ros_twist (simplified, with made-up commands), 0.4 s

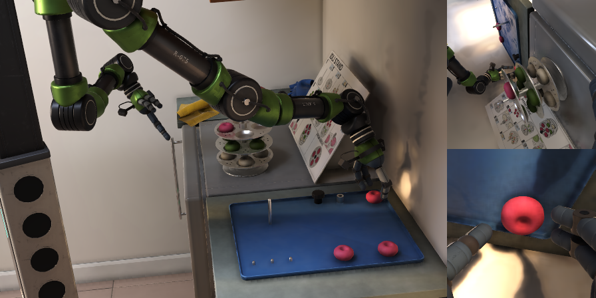R 721 -261 894, 21 0 -98, 2 100 0, 55, tips 0 -37 145, 12 36 147, -12 35 146. L 345 298 986, 18 -92 -35, 30 39 -87, 126, tips 0 75 145, 12 -74 147, -12 -74 147. Base. Camera -230 -1378 1704, 38 82 -42, 89 -45 -7

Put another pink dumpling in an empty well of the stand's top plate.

right_twist: {linear: {x: 0.002, y: 0.000, z: -0.018}, angular: {x: 0.00, y: 0.00, z: 0.00}}
right_gripper: {position: 0.055}
right_thumb: {thumb_x: 0.000, thumb_y: 0.000, thumb_z: 0.000}
right_index: {index_x: 0.000, index_y: 0.000, index_z: 0.000}
right_middle: {middle_x: 0.000, middle_y: 0.000, middle_z: 0.000}
left_twist: {linear: {x: 0.000, y: 0.000, z: 0.000}, angular: {x: 0.00, y: 0.00, z: 0.00}}
left_gripper: {position: 0.126}
left_thumb: {thumb_x: 0.000, thumb_y: 0.000, thumb_z: 0.000}
left_index: {index_x: 0.000, index_y: 0.000, index_z: 0.000}
left_middle: {middle_x: 0.000, middle_y: 0.000, middle_z: 0.000}
cmd_vel: {linear: {x: 0.000, y: 0.000}, angular: {z: 0.000}}
